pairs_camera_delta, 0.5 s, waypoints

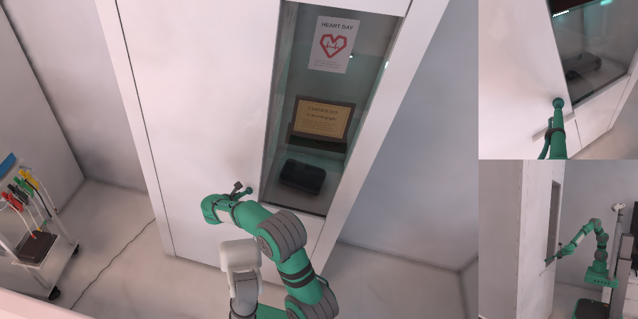R 44 130 1430, 42 -13 90, 81 50 -30, 40. Camera 1995, 3 -68 -73

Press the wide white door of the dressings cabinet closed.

position x=-8 y=+15 z=-14 rotation rx=+0.2 ry=-0.1 rz=+0.0
